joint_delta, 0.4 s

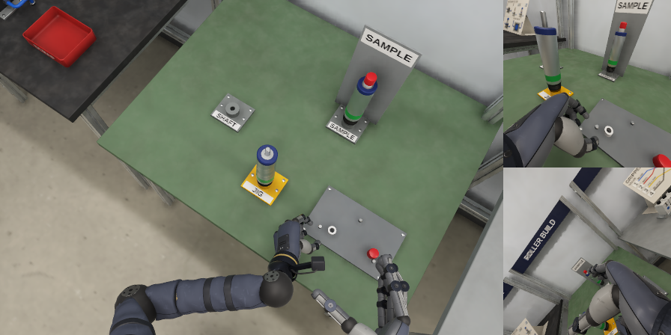R joints 109 18 -89 129 -153 78 7, 455 131 457, 36 93 -10, 92 -38 -13, 96, tips 15 -12 123, 21 106 124, 4 106 125, -13 107 122, -28 104 102. L joints 15 34 -33 116 -8 -79 115, 562 226 67, 58 -33 -75, -50 -87 0, 23, tips 15 -20 124, 15 -73 125, 6 -44 74, -10 -40 66, -21 -39 60. Torso joints 636. Camera 321 209 1052, 25 24 -94, 68 -73 0

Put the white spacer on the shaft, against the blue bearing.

R500500500500501500500500 L534455469403474546512501t500500500i500500501m500500500l500501499
